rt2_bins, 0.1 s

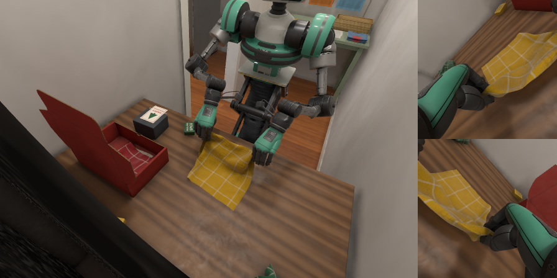R 586 -28 86, 7 1 -100, 98 21 7, 0, tips 14 36 125, 21 50 125, 4 49 126, -12 47 122, -28 49 109. L 586 190 87, 7 -1 -100, -98 19 -7, 0, tips 14 -39 125, 22 -51 126, 3 -48 126, -13 -47 122, -28 -49 110. Base. Camera 1131 276 694, -62 -34 -70, -51 86 4

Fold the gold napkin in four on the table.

0 128 128 128 128 128 128 255 128 128 128 128 128 128 128 128 128 128 128 128 128 128 128 128 128 128 128 128 128 255 128 128 128 128 128 128 128 128 128 128 128 128 128 128 128 128 128 128
